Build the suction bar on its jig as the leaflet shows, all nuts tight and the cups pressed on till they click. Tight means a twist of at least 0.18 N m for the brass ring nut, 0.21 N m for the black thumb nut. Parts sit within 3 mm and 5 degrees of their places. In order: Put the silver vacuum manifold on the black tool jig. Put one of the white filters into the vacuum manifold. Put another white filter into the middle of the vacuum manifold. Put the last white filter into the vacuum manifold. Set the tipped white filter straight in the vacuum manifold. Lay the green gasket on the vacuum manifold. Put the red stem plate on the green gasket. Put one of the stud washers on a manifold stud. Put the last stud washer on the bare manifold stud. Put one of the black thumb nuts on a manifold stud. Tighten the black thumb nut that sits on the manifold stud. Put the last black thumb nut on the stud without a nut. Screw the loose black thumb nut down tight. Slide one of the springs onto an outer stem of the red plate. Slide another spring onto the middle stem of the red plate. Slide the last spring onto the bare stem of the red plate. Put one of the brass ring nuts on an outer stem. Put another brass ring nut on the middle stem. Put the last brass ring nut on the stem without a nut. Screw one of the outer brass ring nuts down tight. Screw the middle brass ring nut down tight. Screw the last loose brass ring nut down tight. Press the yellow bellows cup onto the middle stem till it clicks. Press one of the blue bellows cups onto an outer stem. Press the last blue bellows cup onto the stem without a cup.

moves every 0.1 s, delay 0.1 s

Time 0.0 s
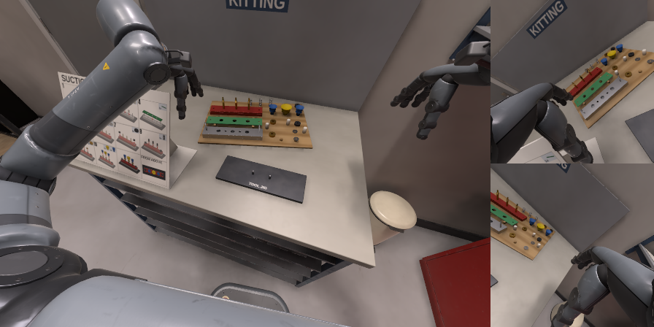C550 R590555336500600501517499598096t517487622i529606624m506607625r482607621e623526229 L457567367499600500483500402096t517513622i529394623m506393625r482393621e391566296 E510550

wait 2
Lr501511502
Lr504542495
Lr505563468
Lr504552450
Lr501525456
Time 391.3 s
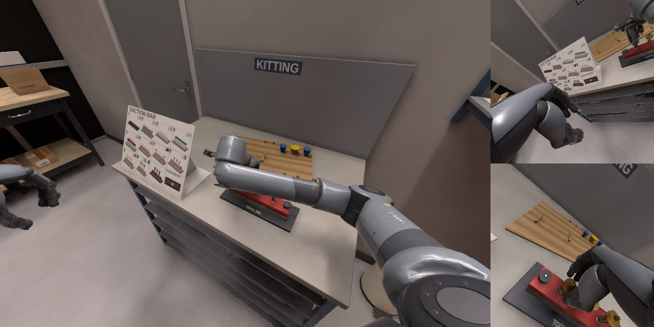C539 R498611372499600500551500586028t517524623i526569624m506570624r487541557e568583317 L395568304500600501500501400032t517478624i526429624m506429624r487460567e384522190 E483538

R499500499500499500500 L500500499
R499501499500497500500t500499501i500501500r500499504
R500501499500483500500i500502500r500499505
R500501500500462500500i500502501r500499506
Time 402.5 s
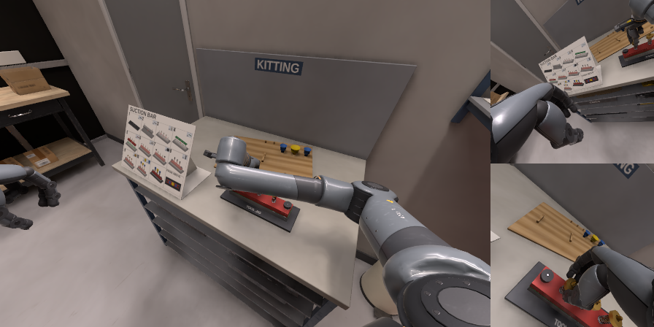C539 R497611372499600500551500586022t516527624i525566624m506566625r487540563e569580318 L396568304500600501500501400032t517478624i526429624m506429624r487460567e385522190 E483538

Rt501495500m500505500r500500502
Ri500502500m500503500r500500503
R500500500500499500500t500499501
R501500500r500500502
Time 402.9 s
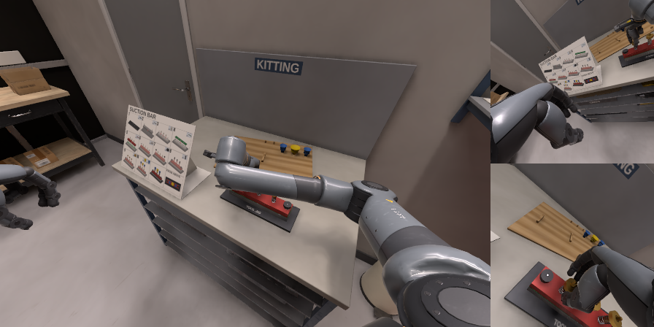C539 R497611372499600500550500586032t517522623i526571624m506571624r487540565e569580318 L395568304500600501500501400032t517478624i526429624m506429624r487460567e385522190 E483538

R501500499500487500500
R500501499500465500500i500501501e534488491
R501501499500450500500
R501500498500445500500
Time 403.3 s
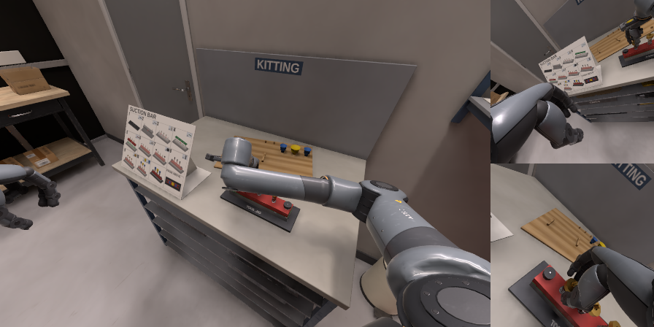C539 R497612372499600500527500596031t517522624i526571624m506571624r487540567e576578316 L396568304500600501500501400032t517478624i526429624m506429624r487460567e385522189 E483538

R501499498500444501500
R500499499499444501500
R500500499500447501500
R501499500500451502500e510474499
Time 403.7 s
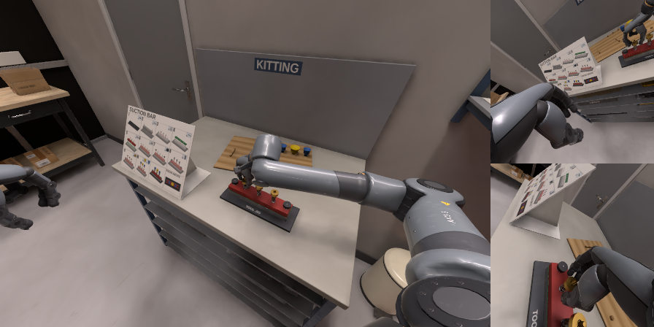C539 R497612372501600500448501585032t517522624i526572625m506571624r487540567e591570310 L395568304500600501500501400032t517478624i526429624m506429624r487460567e384522190 E483538

R501499501500458502500
R501498501500475501500
hold
hold
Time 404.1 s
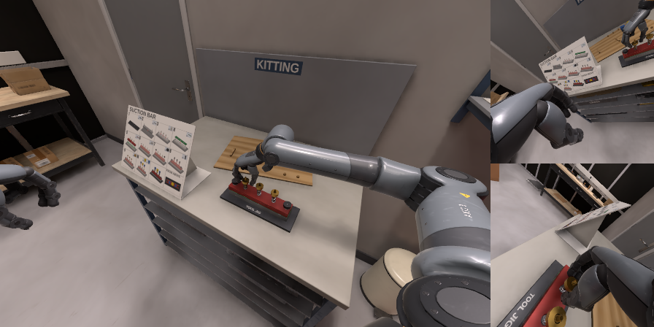C539 R498612372500600500409500541032t517522624i526572625m506571624r487540567e593563310 L395568304500600501500501400032t517478624i526429624m506429624r487460567e385522189 E483538

Rt500504500i500495500m500497501
Rt500506500i499493500m500492501
Rt500506500i499493500m500493500
Rt500505500i499493500m500494500
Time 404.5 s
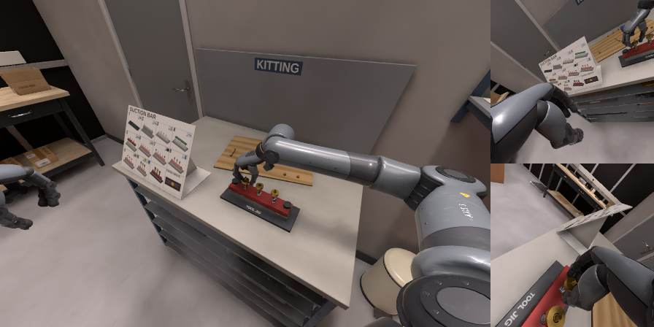C539 R498611372499600500409499541023t517527624i525567625m506566625r487540567e593563310 L395568304500600501500501400032t517478624i526429624m506429624r487460567e385522190 E483538

Rt500501499i500497499m500498499
Rt501517495i499491497m500491496r500500499
Rt503530488i499485494m500485493r500500497
Ri499485495
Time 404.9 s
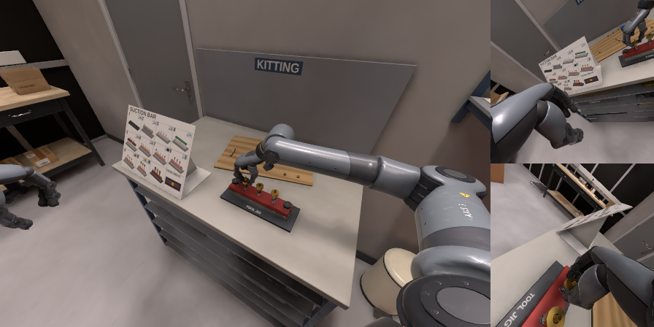C539 R498612372500600500409500541019t517529623i525564625m506564625r487540566e593563310 L395568304500600501500501400032t517478624i526429624m506429624r487460567e385522190 E483538

R500499500500504500500t503527490r500500497
R499499500500521500500r500500497e501520494
R499499500500539500500t504525491r500500497e498531493
R499499500500550500500t504526490r500500497
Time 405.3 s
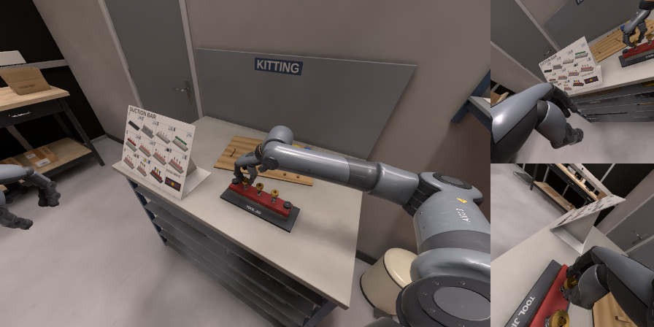C539 R498612371500600500420500560017t516530623i525564625m506564625r487540562e593566309 L395568304500600501500501400032t517478624i526429624m506429624r487460567e385522190 E483538

R499499501500554500500t505528489i499485495m500485494r500500497
R499499501501555500500t505530488i499484494m500484493
R499498501501554499500r500501498e466515516
R500498501501538499500m500485493r500501498
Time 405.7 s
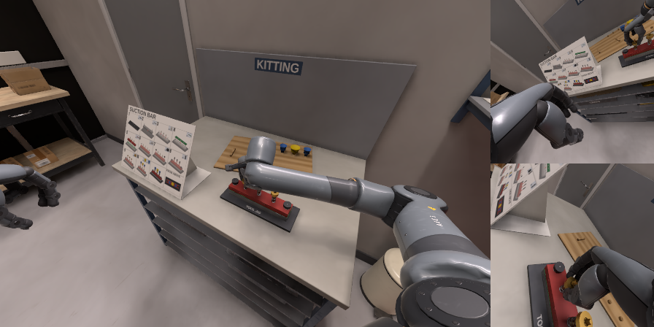C539 R497612372499600499497501600017t516529623i525563625m506564625r487541559e583578312 L395568304500600501500501400032t517478624i526429624m506429624r487460567e385522190 E483538

Rt505529489i499485495
hold
R501498500500501500500t507528490i499486496m500486494r500501499
Rt507527490i499487495
